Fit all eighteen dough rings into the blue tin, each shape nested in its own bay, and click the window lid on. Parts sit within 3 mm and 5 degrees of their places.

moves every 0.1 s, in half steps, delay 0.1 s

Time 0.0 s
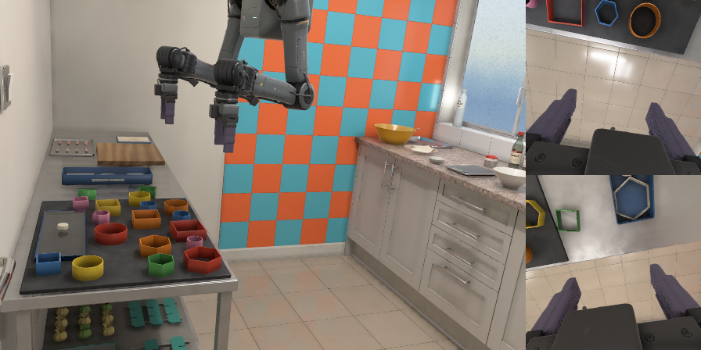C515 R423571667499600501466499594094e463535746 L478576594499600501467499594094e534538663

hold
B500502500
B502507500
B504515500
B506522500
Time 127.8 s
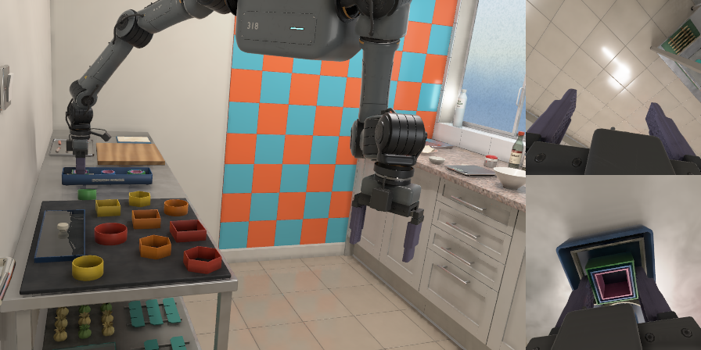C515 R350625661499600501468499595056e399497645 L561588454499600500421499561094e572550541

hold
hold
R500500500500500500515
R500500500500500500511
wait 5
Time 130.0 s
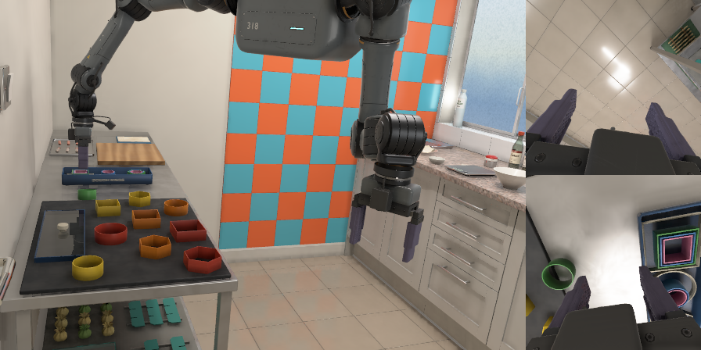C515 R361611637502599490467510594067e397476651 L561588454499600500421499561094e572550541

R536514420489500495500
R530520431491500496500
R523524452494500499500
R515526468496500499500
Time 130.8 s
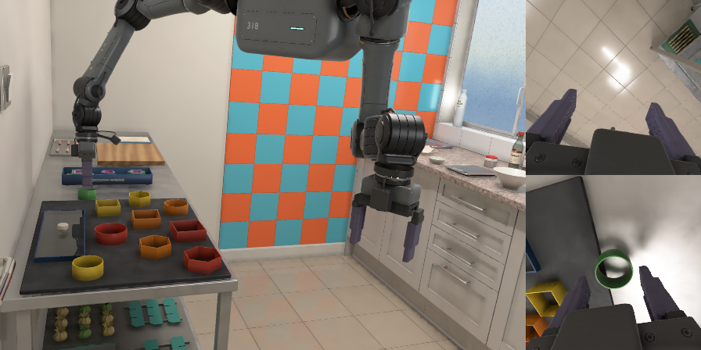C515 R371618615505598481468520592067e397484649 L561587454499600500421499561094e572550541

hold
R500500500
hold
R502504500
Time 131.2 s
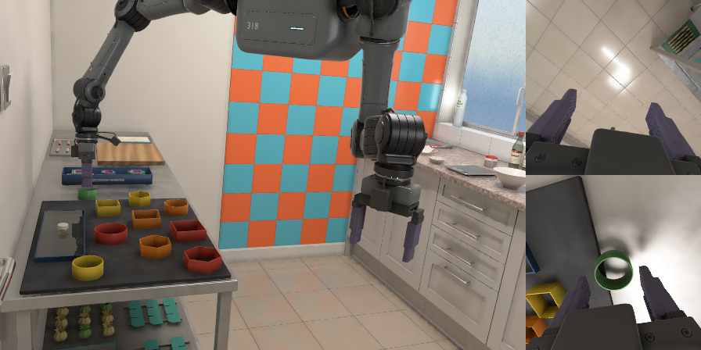C515 R371619615505598481468520592067e397484648 L561588454499600500421499561094e572550541

R502508498498498500500
R503510497
R502510498
R500510498
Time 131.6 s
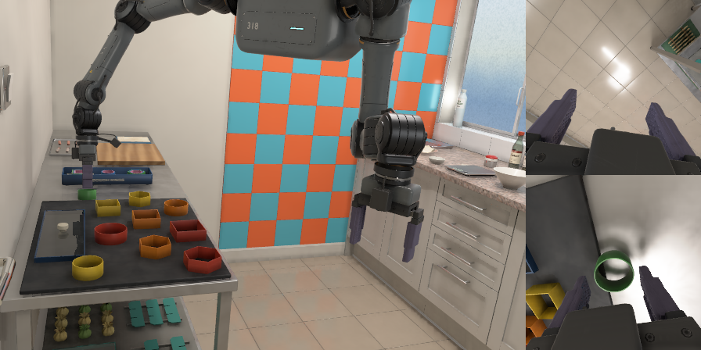C515 R372621614505598480467521592067e397485648 L561588454499600500421499561094e572550541

R500512498
R501512496
R501510496
R500510498
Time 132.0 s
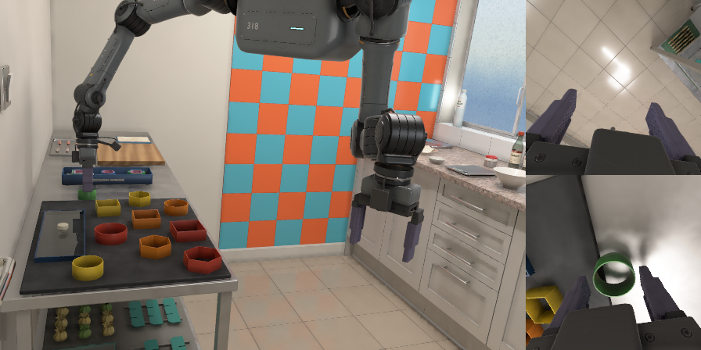C515 R372623614506598480467521592067e397488647 L561588454499600500421499561094e572550541

R500512498
R502510498
hold
hold
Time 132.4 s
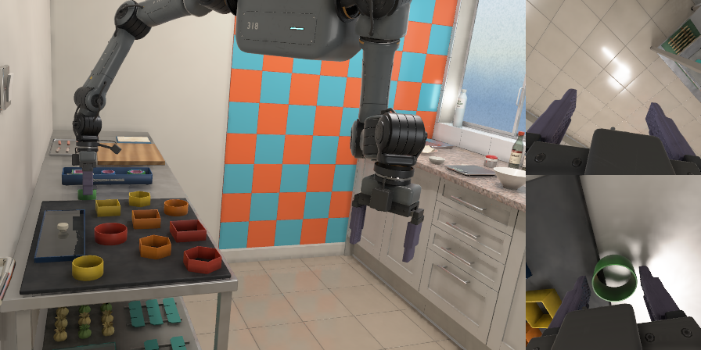C515 R372625613506598480467521592067e398490647 L561588454499600500421499561094e572550541

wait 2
R500500500498500500497
hold
R500500500500500500500
R500500500500500500497
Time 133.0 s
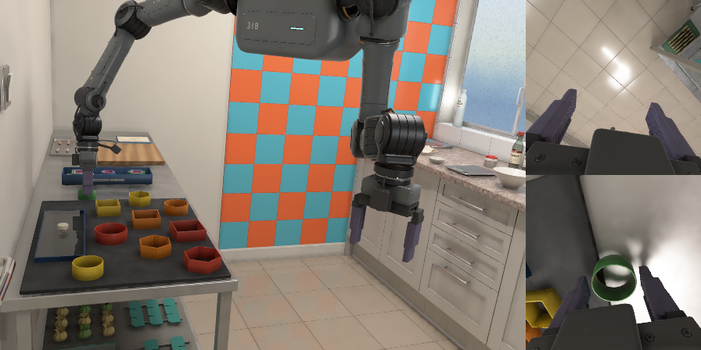C515 R372625613506598479467522592064e398490647 L561588454499600500421499561094e572550541

hold
R500500500500500500497
hold
R500500500500500500497
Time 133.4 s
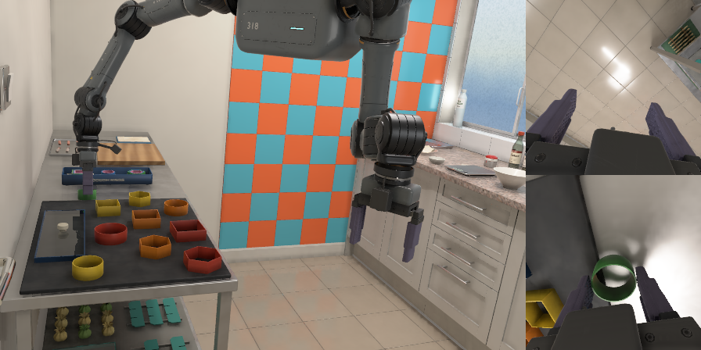C515 R372625613506598479467522592058e398490647 L561588454499600500421499561094e572550541

hold
R500500500500500500497
hold
hold
R500500500500500500497
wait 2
R500490500
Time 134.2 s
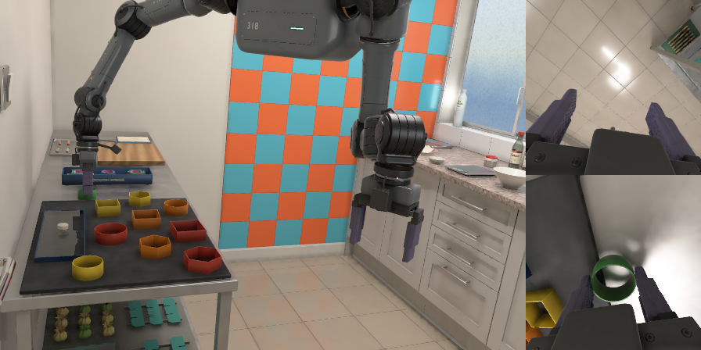C515 R372625613506598479467521592056e398490647 L561588454499600500421499561094e572550541

R500478500
R498464500
R500454500
R499450506
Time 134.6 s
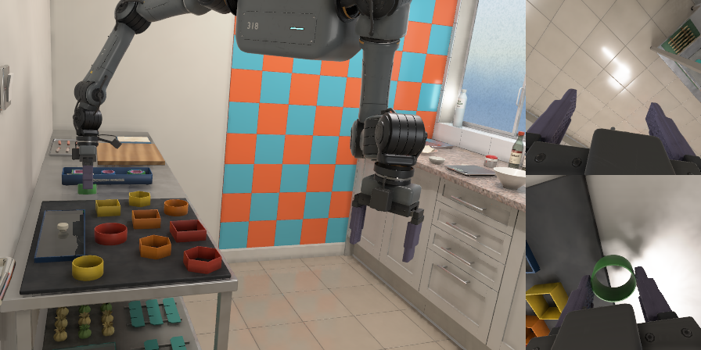C515 R372619613505598479467521592056e397486648 L561588454499600500421499561094e571550541

R500452518502500500500
R501458543506500501500
R501468570508500502500
R501478588510500502500
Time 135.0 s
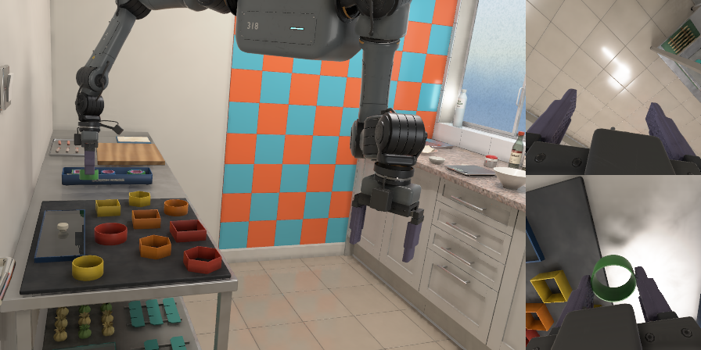C515 R372609620504598482467518593056e397475651 L561588453499600500421499561094e571550541

R501484597509500504500
R502490601509500504500
R502496605512500503500
R500502602512500503500
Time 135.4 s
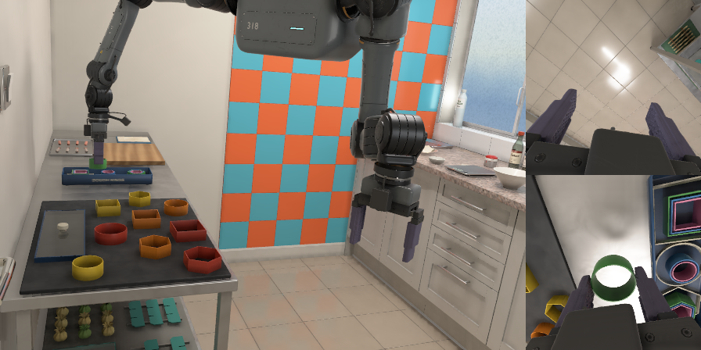C515 R372606642502599490466510594056e398466653 L561588454499600500421499561094e571550541

R501508598511500505500
R502512586511502505500
R501516572509502504500
R499522551
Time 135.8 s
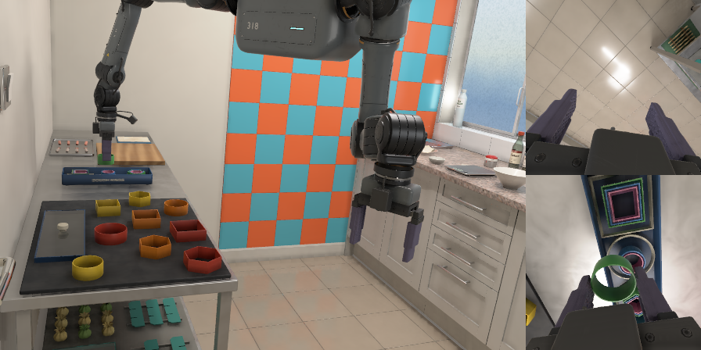C515 R372608662499600498467501594056e398467653 L561588454499600500421499561094e571550541

R499524531504500501500
R501522515
R500520502
R500518498
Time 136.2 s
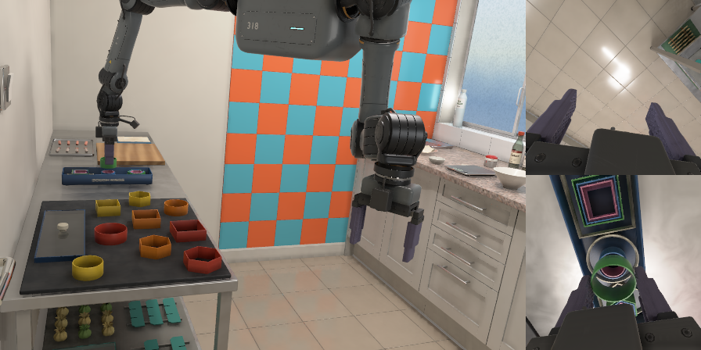C515 R372613668498600500467499594056e399472654 L561587454499600500421499561094e572550541

R498516498
R498510500
hold
hold
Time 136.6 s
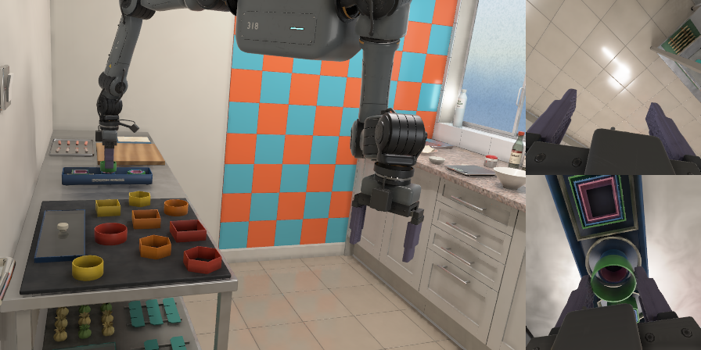C515 R372616668498600500467499594056e399476654 L561588454499600500421499561094e572550541

hold
R500504500
R500508502
R500510500
R500510500
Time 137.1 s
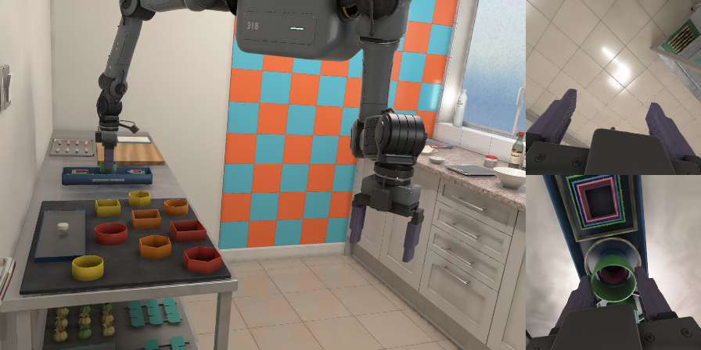C515 R372617668498600501467499594056e399477654 L561588454499600500421499561094e572550541

R500510500
R500508500
R500508500
R500510500
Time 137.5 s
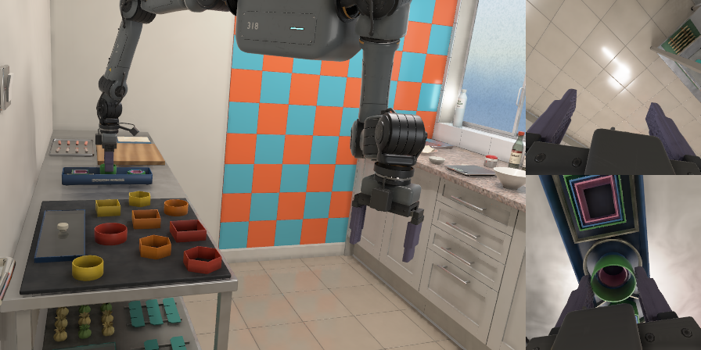C515 R372619668498600500467499594056e400479653 L561588454499600500421499561094e572550541

R500510498
R500510500
R500510502
R500510502
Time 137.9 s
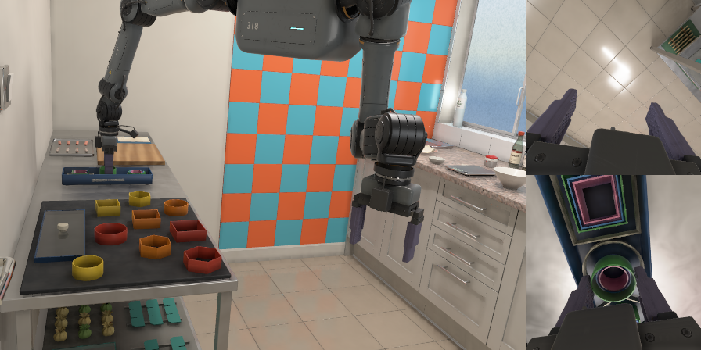C515 R372621668498600500467499594056e400481653 L561588454499600500421499561094e572550541

R500510500
R500510498
hold
hold
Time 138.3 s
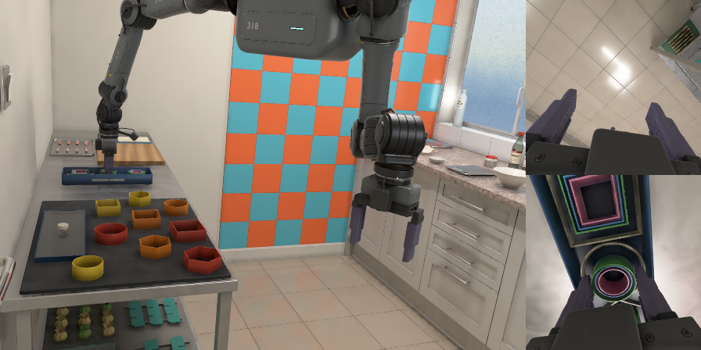C515 R372624668498600500467499594056e400484653 L561588454499600500421499561094e572550541

hold
R500500502500500500496
R500502500500500500509
R500504500
hold
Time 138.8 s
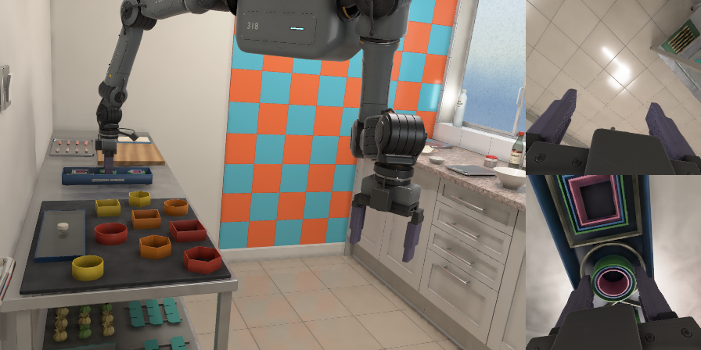C515 R372624668498600500467499594056e400484653 L561588454499600500421499561094e572550541

R500502500
R500504502
hold
R500504500
